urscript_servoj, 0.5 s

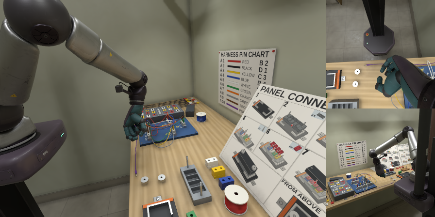R joints 27 56 62 103 -57 80 -84, 450 27 101, 31 -60 -74, -75 31 -58, 5, tips 18 33 106, 18 61 108, 7 44 74, -10 41 66, -21 39 60. Torso joints 663. Base. Camera 482 -495 405, 13 93 -35, 98 -18 -12
servoj([0.4644, 0.9803, 1.0737, 1.7942, -0.9940, 1.3962, -1.4664])
rq_move(241)
set_thumb([0.018, 0.033, 0.106])
set_index([0.018, 0.061, 0.108])
set_middle([0.007, 0.044, 0.074])
set_ring([-0.010, 0.041, 0.066])
set_little([-0.021, 0.039, 0.060])
set_torso([0.663])
set_base([0.000, 0.000, 0.0000])

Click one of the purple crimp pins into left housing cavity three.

servoj([0.5722, 1.1177, 1.0931, 1.7604, -0.9479, 1.5178, -1.9094])
set_index([0.017, 0.061, 0.107])
